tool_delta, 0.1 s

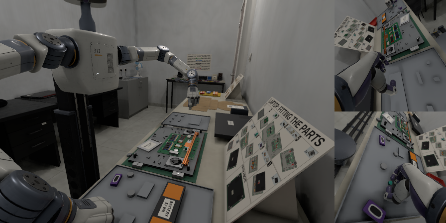R -161 393 267, -1 100 -1, 59 2 80, 12, tips 18 28 106, 18 66 107, 6 43 74, -10 40 66, -22 39 59. L 151 289 997, 0 100 0, 7 0 100, 34, tips 15 -13 109, 15 -80 110, 6 -44 75, -10 -40 66, -21 -39 60. Base. Camera 380, 1 30 95, 100 -3 0

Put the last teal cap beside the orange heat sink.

R500500500500500500499t500502500i499498501m500500500r500500500l500500500 L500500500500500500499t500500500i500500499m500500500r500500500l500500501
